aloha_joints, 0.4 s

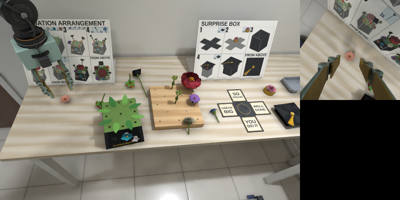R joints 3 54 97 0 28 102, 846 -43 88, 0 0 -100, 97 -25 0, 69. Torso joints 244. Base. Camera 693 -628 671, 50 34 -80, 63 -78 6
[0.052, 0.942, 1.702, -0.004, 0.496, 1.776, 0.39, 0.244, 0.000, 0.000, 0.000]

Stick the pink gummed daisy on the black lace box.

[0.053, 0.974, 1.703, 0.006, 0.460, 1.767, 0.39, 0.244, 0.000, 0.000, 0.000]
